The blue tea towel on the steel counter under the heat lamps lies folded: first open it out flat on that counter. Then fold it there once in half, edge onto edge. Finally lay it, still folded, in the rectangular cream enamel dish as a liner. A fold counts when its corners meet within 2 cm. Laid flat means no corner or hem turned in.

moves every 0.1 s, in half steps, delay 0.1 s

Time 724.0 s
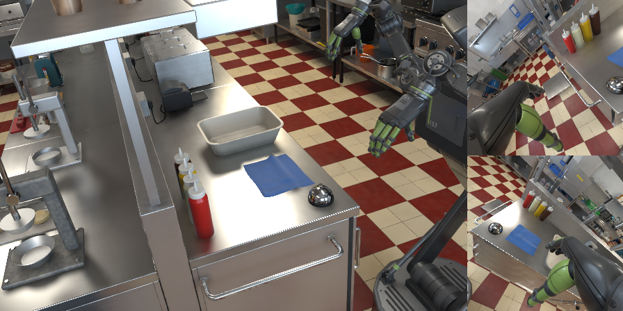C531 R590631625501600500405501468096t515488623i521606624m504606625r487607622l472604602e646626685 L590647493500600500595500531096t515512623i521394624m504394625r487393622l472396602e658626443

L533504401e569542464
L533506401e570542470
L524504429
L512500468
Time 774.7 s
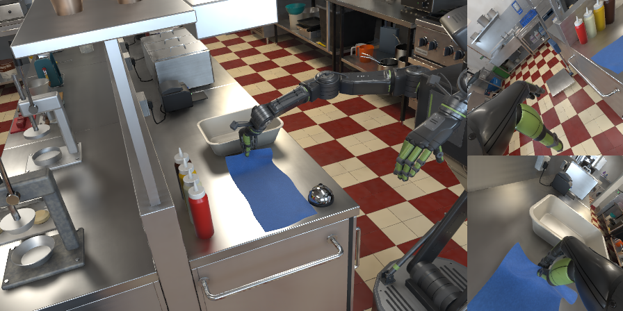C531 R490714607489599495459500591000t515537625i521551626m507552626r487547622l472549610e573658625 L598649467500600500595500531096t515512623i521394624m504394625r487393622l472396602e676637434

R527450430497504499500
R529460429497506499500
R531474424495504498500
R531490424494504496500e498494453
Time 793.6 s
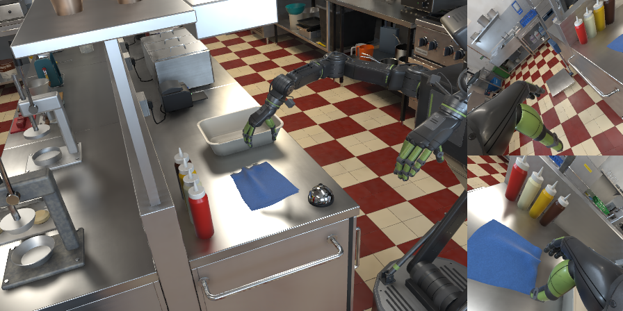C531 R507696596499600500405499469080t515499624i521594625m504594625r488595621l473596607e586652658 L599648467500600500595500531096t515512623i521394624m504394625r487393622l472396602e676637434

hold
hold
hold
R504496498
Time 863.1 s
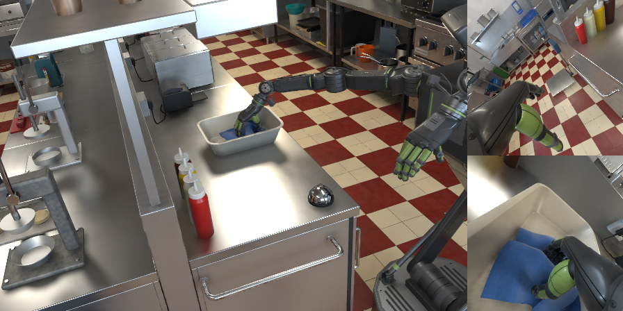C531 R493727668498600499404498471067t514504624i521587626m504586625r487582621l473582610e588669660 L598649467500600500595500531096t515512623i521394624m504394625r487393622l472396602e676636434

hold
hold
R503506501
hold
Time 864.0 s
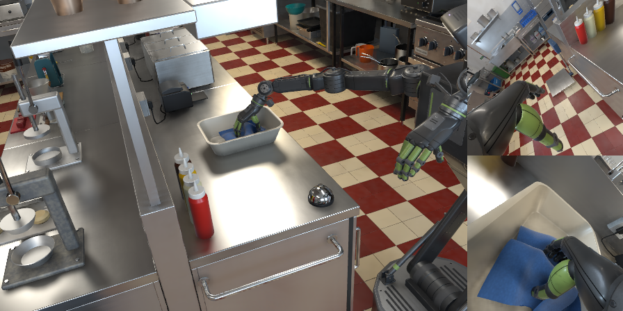C531 R492727668500600499404499473076t514500625i521592627m504590626r487588623l473589608e587669659 L598648467500600500595500531096t515512623i521394624m504394625r487393622l472396602e676636434

R498506496502508499500t502490498i500508498m500514499r500510499l500509496
R497506497500508500500t501494498m500509499r500506499
R496504495500510500500
R497504495500510500500
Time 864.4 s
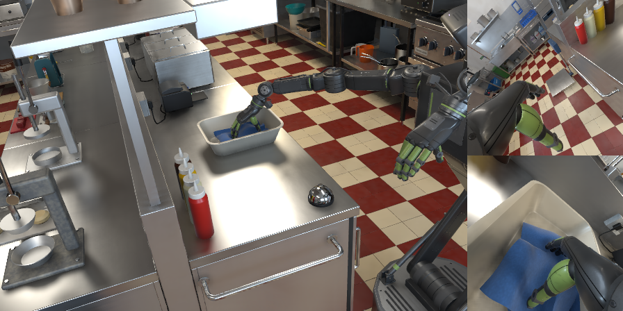C531 R491727667499600499402499479096t515486622i521605624m504609625r487605622l472603603e587669659 L598648467500600500595500531096t515512623i521394624m504394625r487393622l472396602e676636434

R499502494499508498500t501500500m500502500
R497502495501508497500m500501500
R495502494501508497500t501501500
R497502495500508500500m500499500
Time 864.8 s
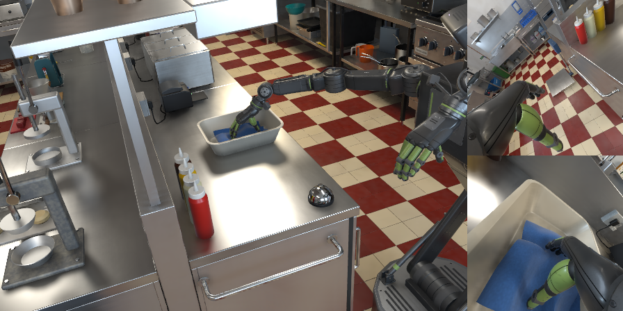C531 R489727666499600500401499486096t515485622i521606624m504610625r487607621l472603603e587669659 L598648467500600500595500531096t515512623i521394624m504394625r487393622l472396602e676636434

R501502497500506500500t500501500
Rt500502501m500498500
Rt502502501
Rm499497501
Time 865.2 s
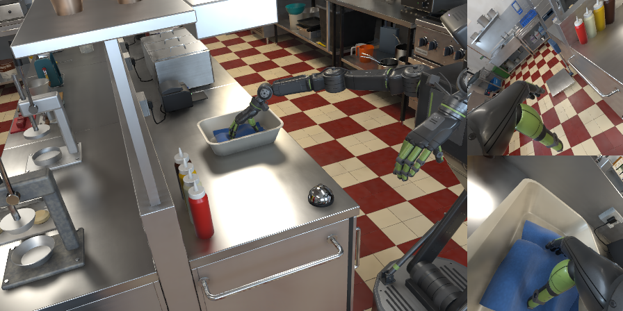C531 R489727665499600500401499489096t515486622i521606624m504609624r487607621l472603603e587669659 L598648467500600500595500531096t515512623i521394624m504394625r487393622l472396602e676636434

R502502499t501503501
Rt500503501m499497501
Rt500503501m500497501
Rt500503501m500497501
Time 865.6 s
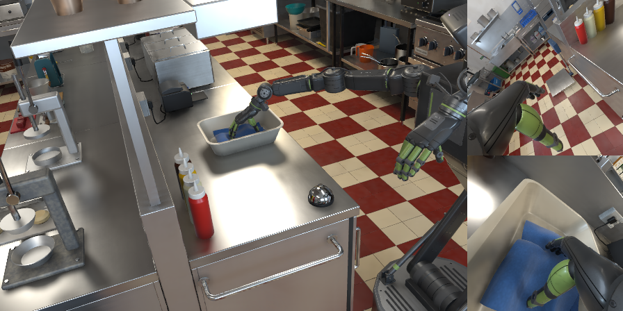C531 R489727665499600500401499489096t516487623i521606624m504608625r487607621l472603603e587669659 L598648467500600500595500531096t515512623i521394624m504394625r487393622l472396602e676636434

Rt500503501m500496501
hold
Rt500503501m500496501
Rt500504500
R504494500t499504501
R504476500501500502500m500496501
R506458499m500498500
R506450495502500504500t500498499m500501499e514472520
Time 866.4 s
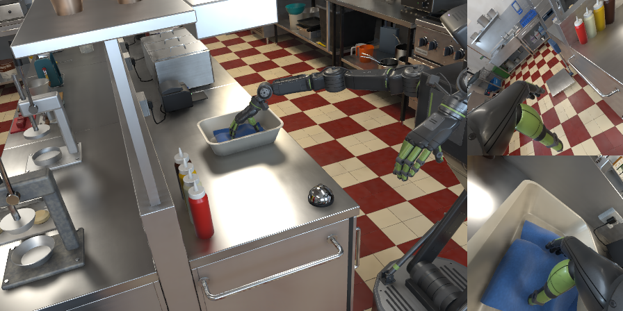C531 R489726665498600500401498490096t515490623i521606624m504604626r487607621l472603603e588668660 L598649467500600500595500531096t515512623i521394624m504394625r487393622l472396602e676636434

R508446488m500503499
R510442480t501497499
R512442473499500498500
R512440470498500496500
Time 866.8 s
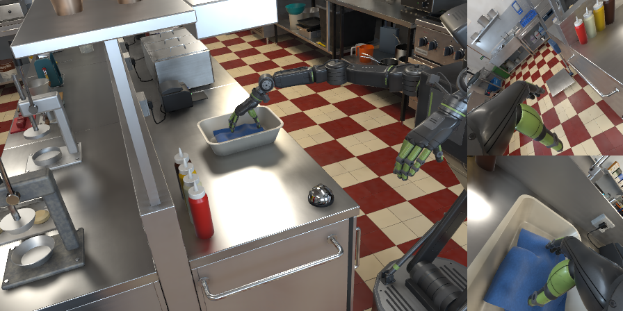C531 R490715663497600501401497489096t515489623i521606624m504606625r487607621l472603603e591662665 L598648468500600500595500531096t515512623i521394624m504394625r487393622l472396602e676636434

R513440465
R515440466498500496500
R512452474
R508476488
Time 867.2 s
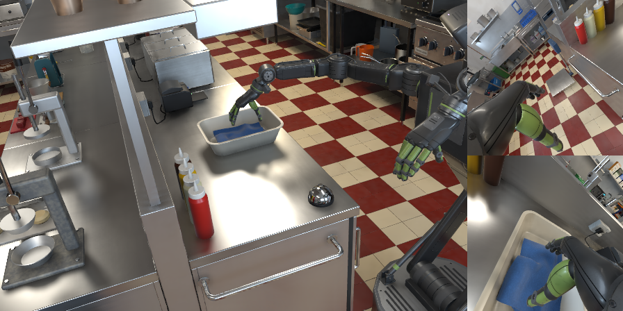C531 R492702656499600500401499490096t516488623i521606624m504606625r487607621l472603603e593657667 L598648468500600500595500531096t515512623i521394624m504394625r487393622l472396602e676636434

hold
R502498499
hold
hold
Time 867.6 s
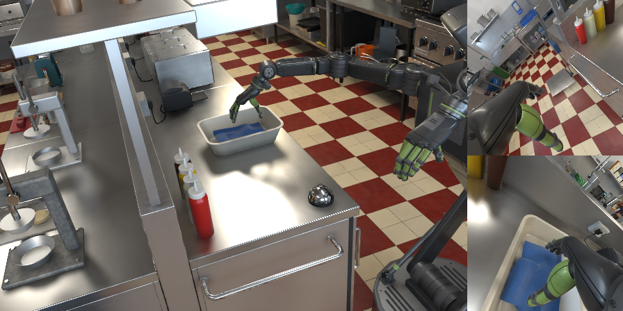C531 R493700655500600500401500490096t516488623i521606624m504606625r487607621l472603603e593656667 L598648468500600500595500531096t515512623i521394624m504394625r487393622l472396602e676636434

hold
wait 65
R510500508504514500500t499519502i500483502m500487501r500487500l500490505
R517506517508530498500
R518506520509536500500t500516501i500486500m500488500r500487500l500490504
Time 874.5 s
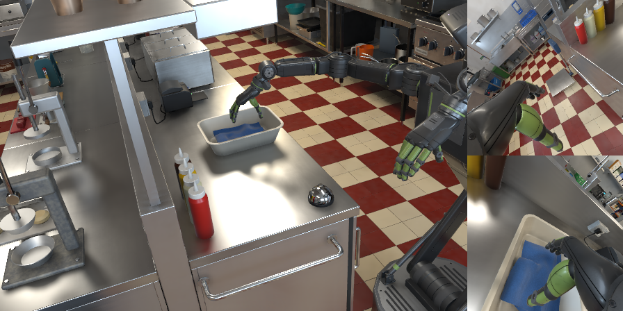C531 R493700655500600500400500491096t516488623i521605624m504606625r487606621l472603603e593656668 L598648468500600500595500531096t515512623i521394624m504394625r487393622l472396602e676636434

R518506520511534499500t500511500i500491500m500489500r500487500l500489502
R518508520511534499500t500513500i500490500m500489500r500487500l500489501e506492504
R518508520511534499500t500514500i500488500m500488500r500487500l500486501
R518506520511536499500t500511500i500489500m500488500r500488500l500488500
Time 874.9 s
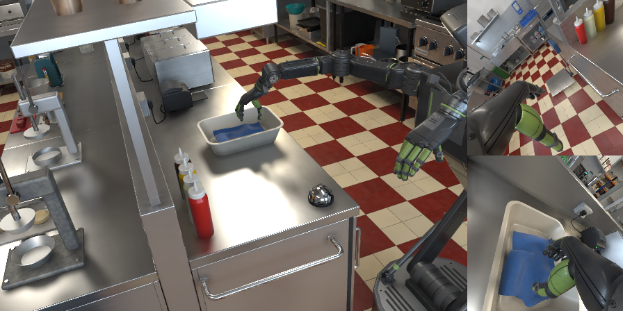C531 R497702660501600508402500519058t515512625i521584626m504586626r487585621l473585609e595655670 L598648468500600500595500531096t515512623i521394624m504394625r487393622l472396602e676636434

R516506521511536499500t500502500i500495500m500488500r500490500l500495500
R516508519511534499500t500502500i500495500m500494500r500495500l500497500
R517510518511534499500t500499500i500498500m500499500r500497500
R517512518511534499500t501509498i500493499m500499499l500498500
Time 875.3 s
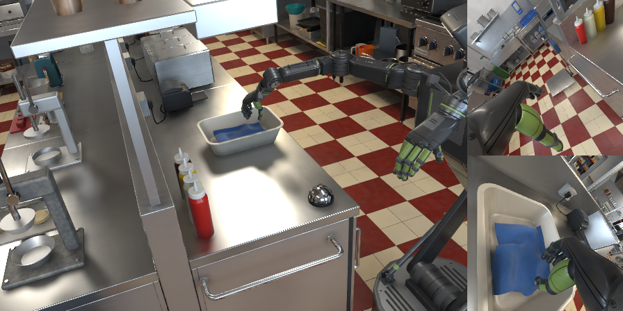C531 R500704666505599515410497544037t515521625i521573626m504573626r487572621l473575609e595655669 L598648468500600500595500531096t515512623i521394624m504394625r487393622l472396602e676636434

R517514518511532499500t500502500i500498500m500497500
R517518518510530498500t500507499i500496499m500496499
R517520517509526496500t499498501i500502500m500499500
R514522516509526496500
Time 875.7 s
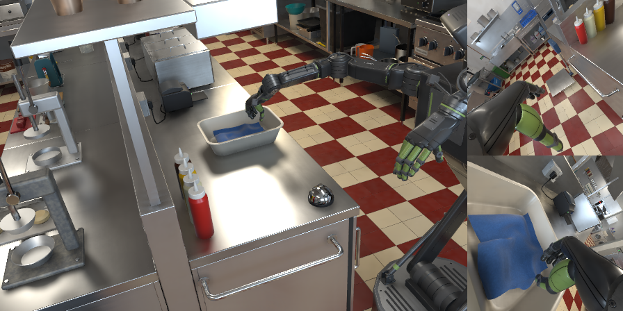C531 R503708670509597521424494564029t515525624i521569625m504570625r487571621l473573609e592656667 L598648468500600500595500531096t515512623i521394624m504394625r487393622l472396602e676636434

R514524516509526496500
R513524514509526496500t500498500
R511522510507524497500e479506474
R510522508505514497500e485504483
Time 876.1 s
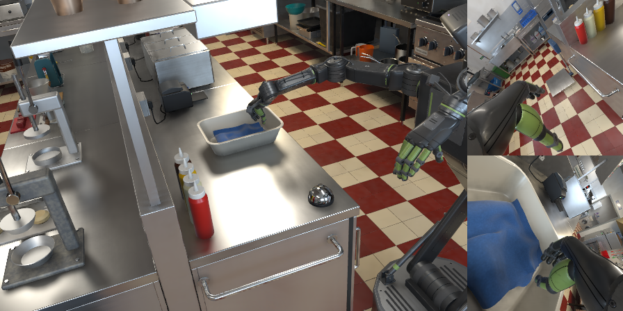C531 R506714674517595524437491577032t515524625i521570625m504571625r487571621l473573609e589658662 L598648468500600500595500531096t515512623i521394624m504394625r487393622l472396602e676636434

R510520507
R509520505
R507520501
R504520500
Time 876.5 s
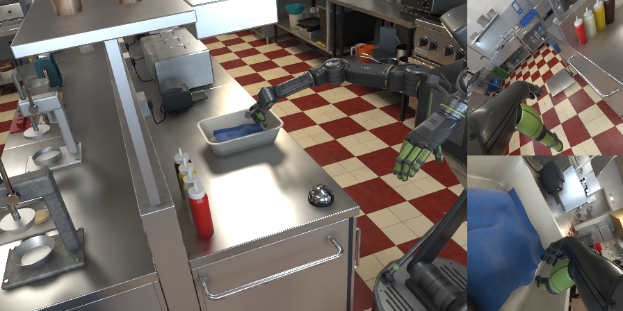C531 R508719675520595525442490581032t515523624i521570625m504571625r487571621l473573609e587660661 L598649467500600500595500531096t515512623i521394624m504394625r487393622l472396602e676636434

R504516500
R504508500
hold
hold
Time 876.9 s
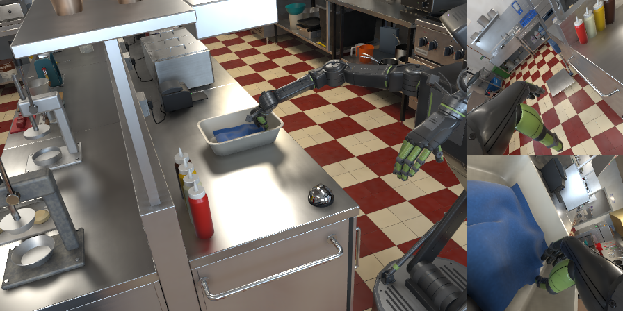C531 R508723675520595525442490581033t515523624i521570625m504571625r487571621l473573609e587661661 L598648467500600500595500531096t515512623i521394624m504394625r487393622l472396602e676636434

hold
R501500502498504501500t500496500i500504500m500504500r500505500l500504500
R499502503497508499500
R499504503497508499500
R499504503499506498500r500501500
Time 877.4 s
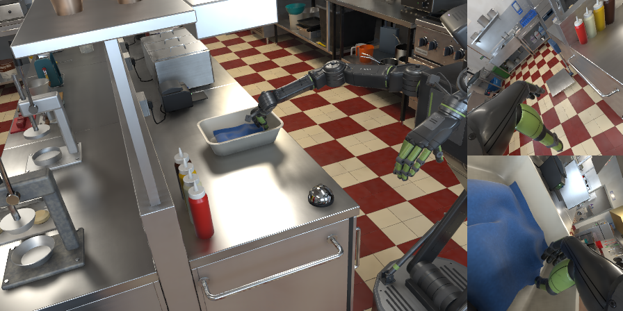C531 R508724676521595524445491583038t515520624i521573625m504574625r487574621l472576609e587662660 L598648468500600500595500531096t515512623i521394624m504394625r487393622l472396602e676636434

R502504504499506498500l500501500
R502504504498506501500
R501506502
R503508501500502500500
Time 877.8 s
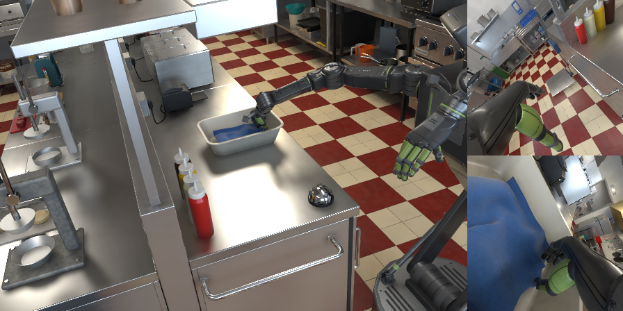C531 R508725677522595522448493585040t515519624i521574625m504575625r487576621l472577609e585663657 L598648467500600500595500531096t515512623i521394624m504394625r487393622l472396602e676636434

R502508499
R502506499
R502506499
Rt502499500
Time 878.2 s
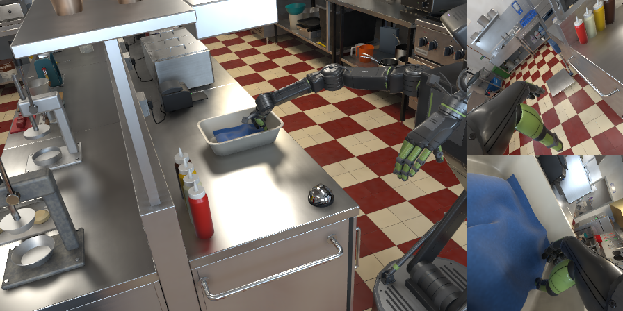C531 R508727677523595521449493586040t514519624i521574625m504575625r487576621l472577609e584664656 L598648467500600500595500531096t515512623i521394624m504394625r487393622l472396602e676636434

hold
Rt503499500
Rt503492500i500507500m500506500r500506500l500506500
R502504504500500500500t504481500i500519500m500516500r500515500l501512500
R501504506500502500500t504478500m500514500
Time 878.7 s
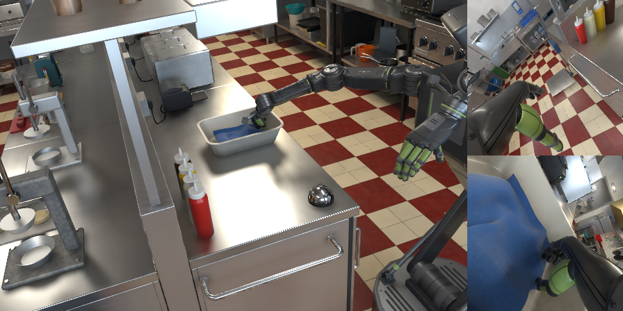C531 R508727677523595521449493586040t513519624i521575625m504575625r487576621l472578609e584664656 L598649467500600500595500531096t515512623i521394624m504394625r487393622l472396602e676636434

R502504504t504479500i500509500
R502504504500502500500t505485499i500500499l499503499
R500504504499502498500i500498500l499503499
R499504507500502500500t505497499
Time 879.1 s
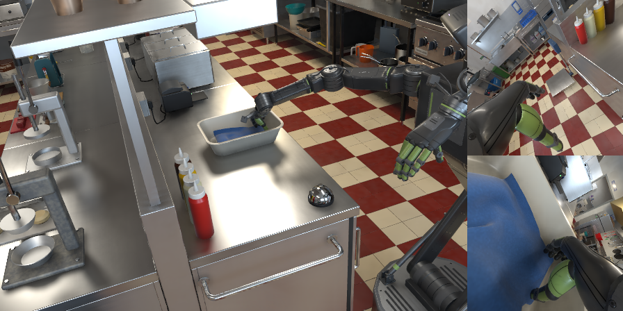C531 R507727678524595520451494587079t514496624i521591625m504590625r487590621l473590609e584664655 L598648467500600500595500531096t515512623i521394624m504394625r487393622l472396602e676636434

R499502507500502500500t502509502i500496501m500498500r500494500l500496500
R501502506500504500500t501521502i500492500m500496499l500495501
R501502506t500529501i500488500m500494499l500496500
R501504506500502500500m500494500r500497500l499500499
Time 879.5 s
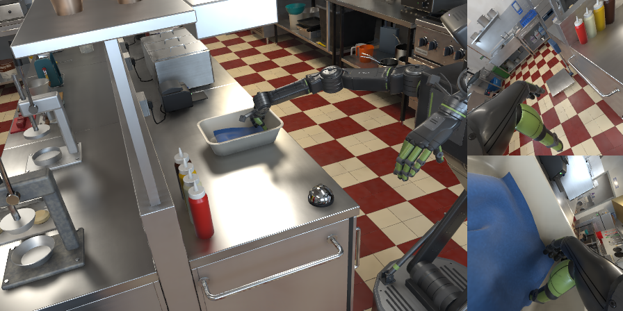C531 R507727679525595518452496588073t514499624i521587626m504588625r487586621l473585610e582665653 L598649467500600500595500531096t515512623i521394624m504394625r487393622l472396602e676636434

R501504506t502513499i500493500m500494500r500494500l499498498
Rt502506499i500492499m500491500r500489500l499493498
Rt501501500m500492500r500489500l499491498
Rt501499500i500494500m500494500r500491500l500493499
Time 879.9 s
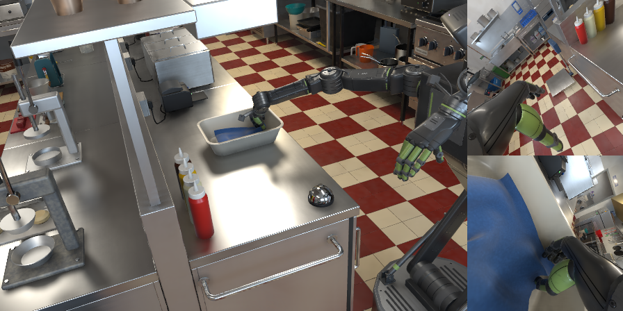C531 R506727680525595518453496588042t515521624i521577625m504580625r487579621l473579610e582665652 L598649467500600500595500531096t515512623i521394624m504394625r487393622l472396602e676636434

Rm500496500r500494500l500495500
Rr500495500l500496500
Ri501516500
Ri500518500
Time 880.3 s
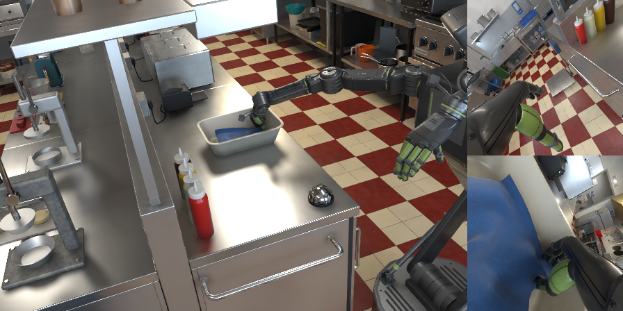C531 R506727680525595518453495588037t515521624i520573625m504573625r487569621l472571609e582665652 L598648467500600500595500531096t515512623i521394624m504394625r487393622l472396602e676636434

Ri500517500
Ri500509500
Ri500506500
Ri501506500
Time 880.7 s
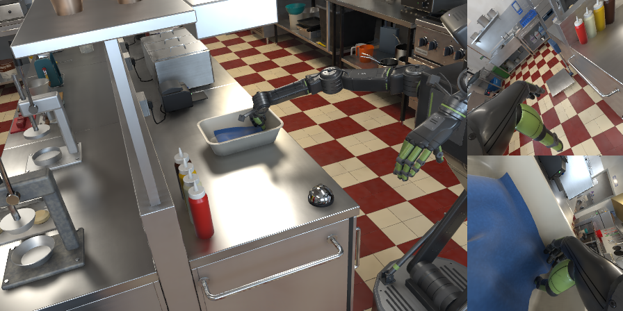C531 R506727680525595518453496588046t515521624i520591625m504572625r487567621l472570609e582665652 L598649467500600500595500531096t515512623i521394624m504394625r487393622l472396602e676636434

hold
hold
Ri500501500
hold
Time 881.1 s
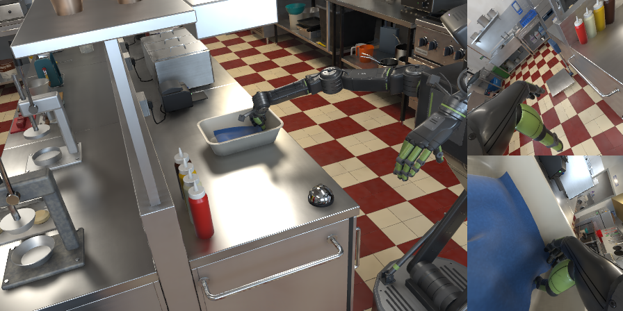C531 R506727680525595518453496588048t515521624i521597626m504572625r487567621l472570609e582665652 L598648467500600500595500531096t515512623i521394624m504394625r487393622l472396602e676636434

hold
R503492501500500500500
R503480501
R503472501
R504468498
R499458494
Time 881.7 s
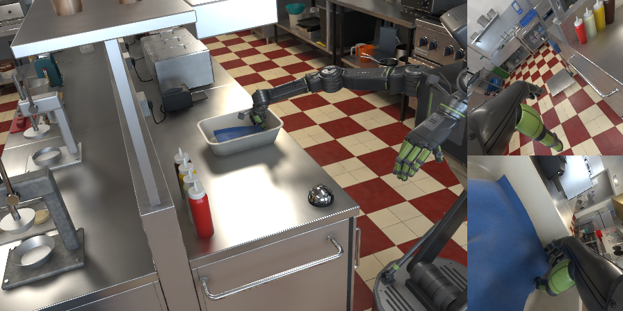C531 R506725680525595518453496588049t515520624i521597626m504572625r487567621l472570609e582664653 L598649468500600500595500531096t515512623i521394624m504394625r487393622l472396602e676636434

R495450489
R493448485
R492452484500498500500
R492462482496486502500
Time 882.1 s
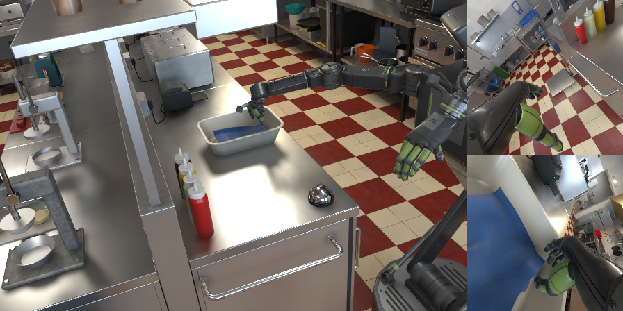C531 R505715678525595518453496588049t516520624i521597626m504572625r487567621l472570609e582660652 L598648468500600500595500531096t515512623i521394624m504394625r487393622l472396602e676636434

R495474480492474502500e517480527
R495480480491468504500e524484537
R494484478491466504500e521486532
R494486477491466504500e520492528
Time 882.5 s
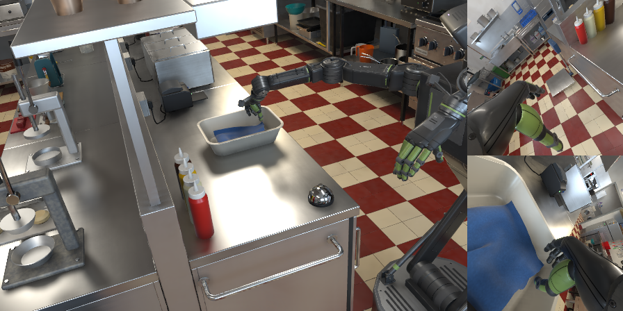C531 R503709674520596517440499580049t516520624i521597626m504572625r487567621l472570609e585656657 L598648467500600500595500531096t515512623i521394624m504394625r487393622l472396602e676636434

R494486477491468504500
R492486477491466504500
R492488477491466504500
R494486478489468505500
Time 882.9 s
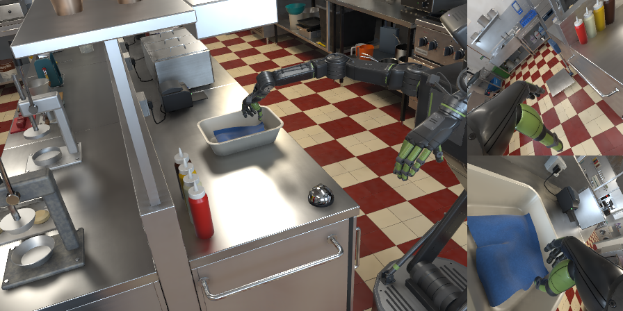C531 R500706669514598515421502562049t516520624i521597626m504572625r487567621l472570609e589655663 L598648468500600500595500531096t515512623i521394624m504394625r487393622l472396602e676636434

R494486477489466505500
R493486479491466504500
R493486479491468504500
R492486477491468504500
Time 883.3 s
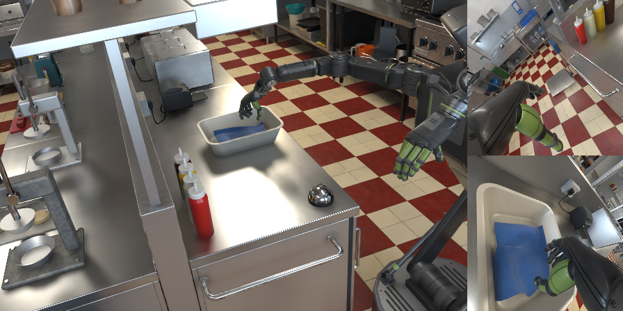C531 R498704664508599511408503540049t516520624i521597626m504572625r487567621l472570609e593655667 L598648468500600500595500531096t515512623i521394624m504394625r487393622l472396602e676636434

R494486477491466504500
R494486478489466505500
R493486479489468505500
R493486479491468504500
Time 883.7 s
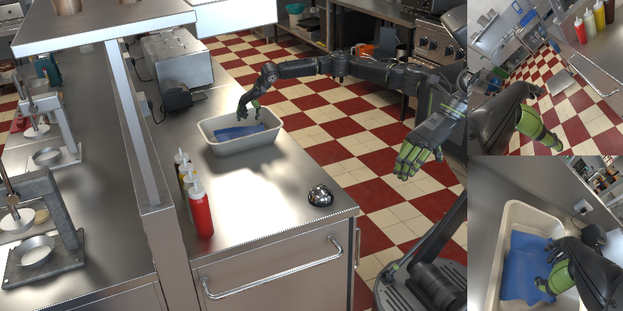C531 R496702659503600505401502516049t516520624i521597626m504572625r487567621l472570609e594656669 L598648467500600500595500531096t515512623i521394624m504394625r487393622l472396602e676636434

R493488479492468506500
R496492486495480504500
hold
hold
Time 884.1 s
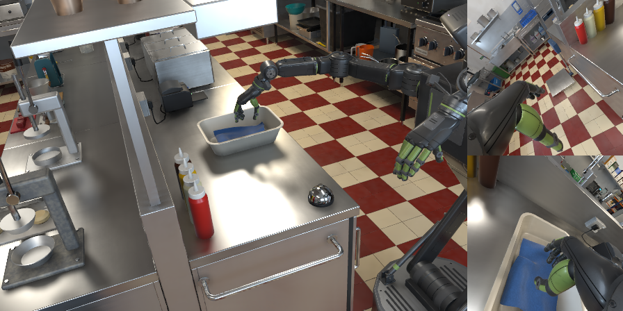C531 R494700655499600500400499495049t516520624i521597626m504572625r487567621l472570609e594657668 L598648468500600500595500531096t515512623i521394624m504394625r487393622l472396602e676636434

hold
hold
R496512500500496500500t499487501i500489500m500514501r500518500l500515501
R487530501500492500500t499483501i500493500m500518501r500520501l499521500
R483538501500490500500t500486500l500518499
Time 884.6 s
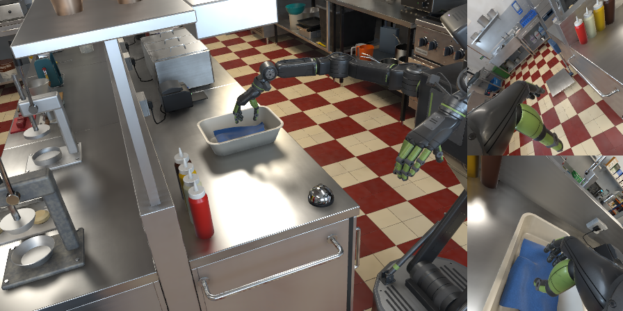C531 R493702655499600500400499493056t515514625i521591626m504580626r487576622l472579611e593657668 L598648468500600500595500531096t515512623i521394624m504394625r487393622l472396602e676636434

R483538501500490500500r500509499
R486538502500492500500r500505499l501502499
R485536500501492502500
R487534500501490502500
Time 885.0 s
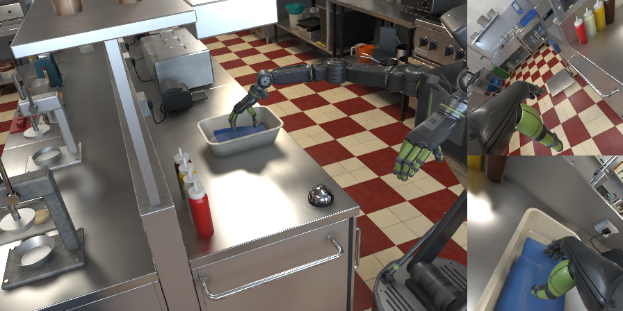C531 R489711656500600499401500486071t515504624i521590626m504590626r487590621l473589609e589661663 L598648468500600500595500531096t515512623i521394624m504394625r487393622l472396602e676636434

R489534501501490502500
R494534501
R496534500
R498532501
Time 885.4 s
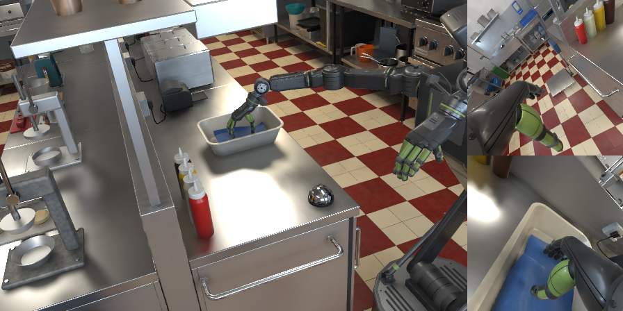C531 R486718656499600500402499481071t515504624i521590626m504590626r487590621l473589609e586665658 L598648468500600500595500531096t515512623i521394624m504394625r487393622l472396602e676636434

R502528499
R504514498500500500500
R504504498
hold
